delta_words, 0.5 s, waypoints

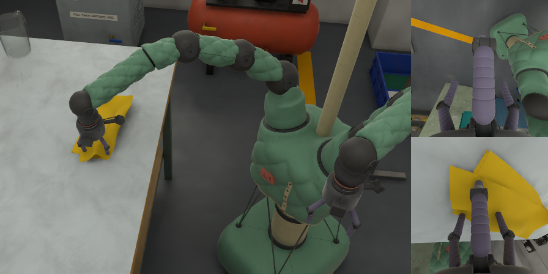R -316 1190 1045, 2 98 20, -80 -11 60, 78. L 351 982 640, 0 100 0, -64 0 77, 102. Camera 2027, 3 73 68, 100 -4 0

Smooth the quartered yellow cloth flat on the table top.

R right 1 up 38 away 2 ccw 2 open 3 L right 0
